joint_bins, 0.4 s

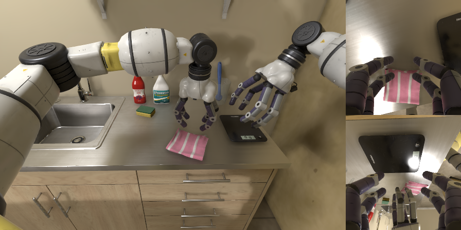R joints 99 13 -81 51 -63 95 21, 841 -34 1036, -18 44 -88, -93 -37 0, 120, tips 30 -72 235, 29 73 235, -29 72 235, -29 -72 235. L joints 106 27 -94 88 -84 91 -25, 782 171 972, 15 4 -99, 8 -100 -3, 60, tips 29 43 235, 29 -43 235, -29 -42 235, -29 43 235. Torso joints 521. Camera 155 33 1408, 78 31 -54, 37 -93 0

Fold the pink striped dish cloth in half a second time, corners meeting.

128 128 128 128 128 128 128 152 128 128 128 128 128 128 128 128 128 128 128 128 125 126 131 126 129 124 119 56 128 122 128 128 134 128 128 135 128 128 122 128 128
